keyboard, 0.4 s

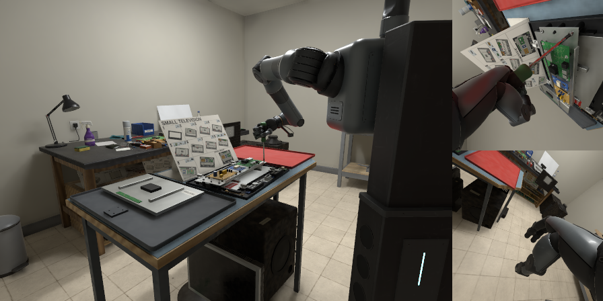R 983 187 1140, 0 100 0, -53 0 85, 63, tips 16 7 123, 27 86 125, 6 86 125, -16 86 121. L 149 195 1178, -51 20 -83, 78 -29 -55, 0, tips 23 -35 95, 25 -41 68, 6 -40 67, -13 -38 60. Base. Camera 370, 0 22 98, 100 1 0

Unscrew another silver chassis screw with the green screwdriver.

R> x1 L> d17 f1 s10 q17
